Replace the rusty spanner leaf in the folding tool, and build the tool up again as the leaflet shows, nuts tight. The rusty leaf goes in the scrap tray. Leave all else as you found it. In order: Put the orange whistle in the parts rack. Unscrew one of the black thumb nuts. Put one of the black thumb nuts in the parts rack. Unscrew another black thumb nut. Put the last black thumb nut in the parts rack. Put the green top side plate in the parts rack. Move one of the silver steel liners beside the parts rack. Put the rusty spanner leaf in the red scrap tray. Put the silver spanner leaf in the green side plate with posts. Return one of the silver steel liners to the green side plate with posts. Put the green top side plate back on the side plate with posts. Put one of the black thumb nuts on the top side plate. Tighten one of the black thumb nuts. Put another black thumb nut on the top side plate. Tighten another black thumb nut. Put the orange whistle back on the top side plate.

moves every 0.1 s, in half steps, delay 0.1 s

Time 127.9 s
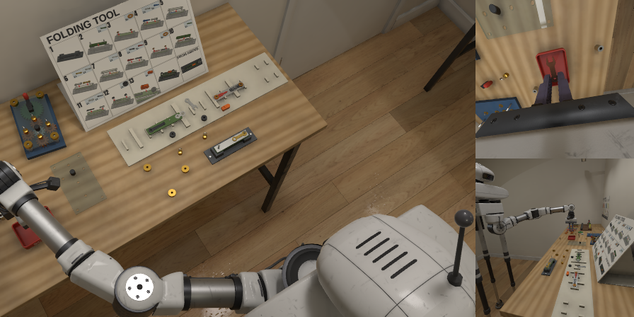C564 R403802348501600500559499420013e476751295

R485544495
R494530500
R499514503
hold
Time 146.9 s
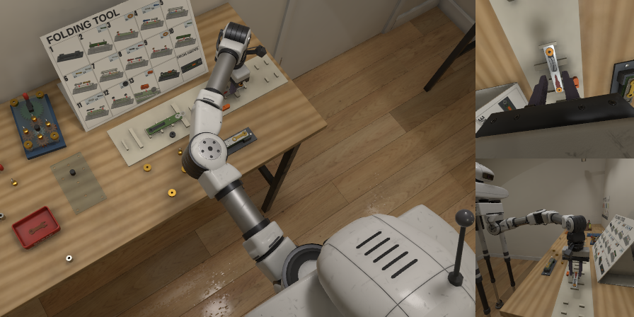C564 R526814461500600499556499417029e508753372

R502514499
R500522500
R500524500
R500522500
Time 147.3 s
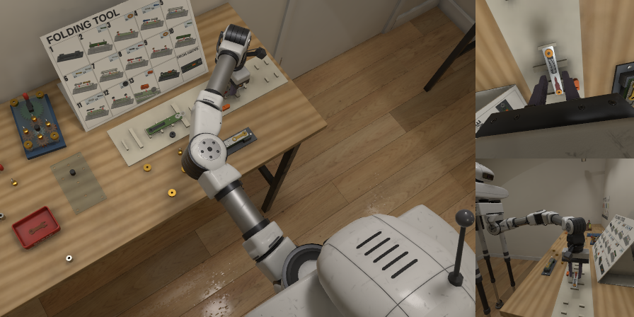C564 R526817461500600499556499417029e507754372

R497516499
hold
R498502501
hold
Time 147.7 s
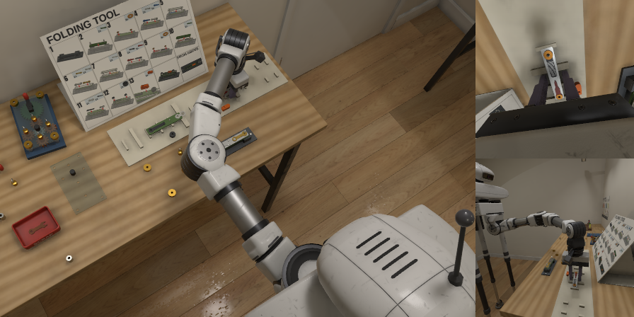C564 R526820461500600499556499417029e507756372

hold
hold
R500502500
hold
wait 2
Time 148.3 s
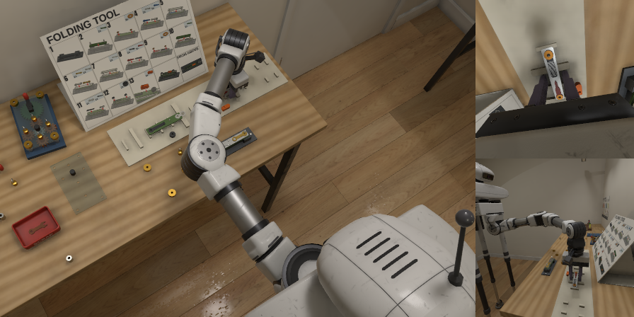C564 R526821461500600499556499417029e507756372

hold
hold
hold
R500500500500502500495
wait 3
R500500500500500500495
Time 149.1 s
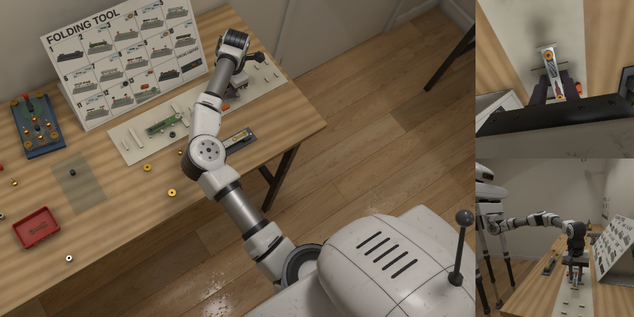C564 R526821461500600499555499416025e507756372

hold
R500500500500500500495
hold
hold
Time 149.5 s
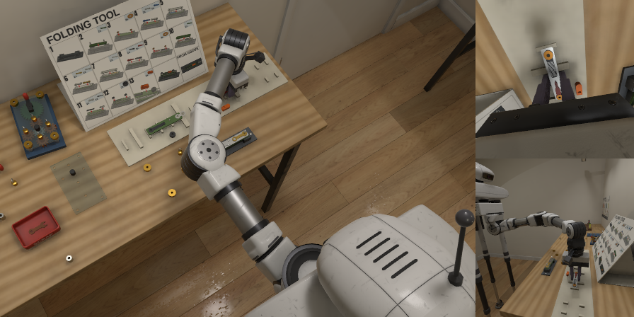C564 R526821461500600499555499416019e507756372

hold
R500500500500500500495
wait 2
R500494500
R498486501
R500476500
R501468497
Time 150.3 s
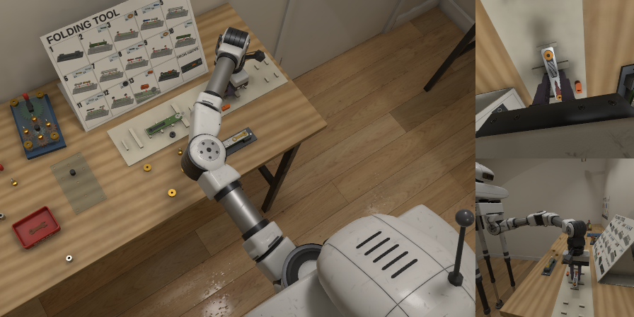C564 R526819461500600499555499416019e507756372

R500466494
R499468486
R501478470
R502488456
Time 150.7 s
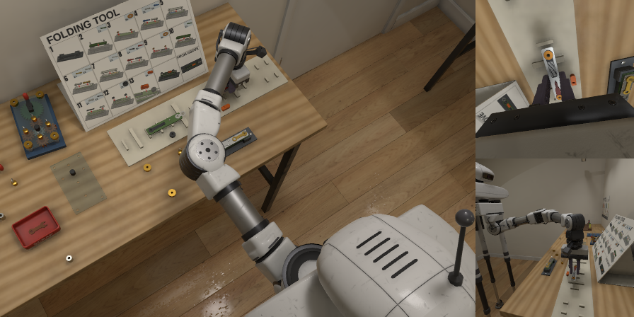C564 R526812458500600500555500416019e506752371

R503492443
R505492431
R505490425
R505492425
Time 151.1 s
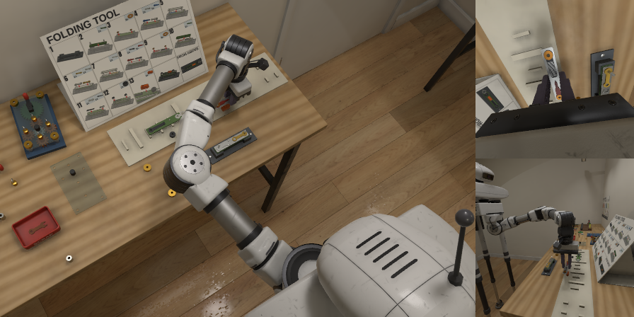C564 R527810445500600500555500416019e498748361

R505492425499498498500
R507492426
R505490427e472488446
R500490429e474490446
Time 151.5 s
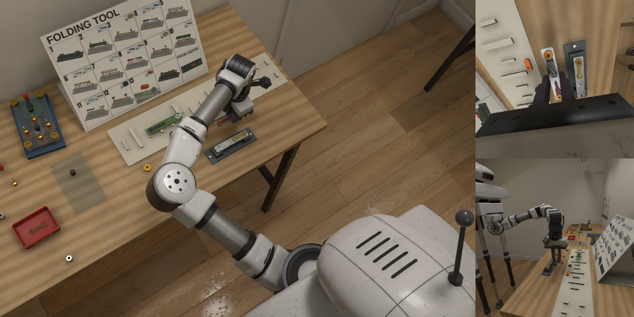C564 R528808429500600500556500417019e490743348

R500492440e480492454
R501494454
R503502469
R501512480
